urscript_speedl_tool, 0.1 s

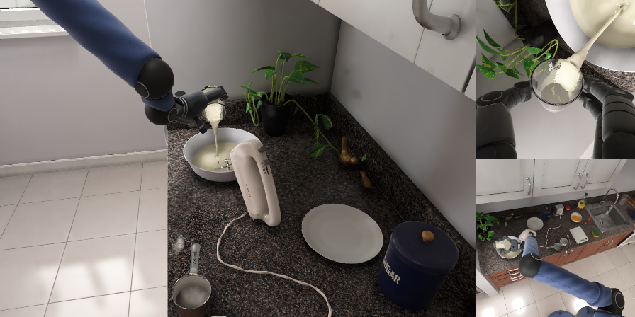R -84 488 969, 40 38 83, -74 67 5, 68, tips 0 -45 176, 15 45 178, -15 45 178. Camera 677, -1 58 81, 100 1 0

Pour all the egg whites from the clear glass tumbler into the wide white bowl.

speedl(in_tool([0.014, -0.020, -0.024, 0.31, -0.30, 0.29]), a=5)
rq_move(167)
set_thumb([0.000, 0.000, 0.000])
set_index([0.000, 0.000, 0.000])
set_middle([0.000, 0.000, 0.000])
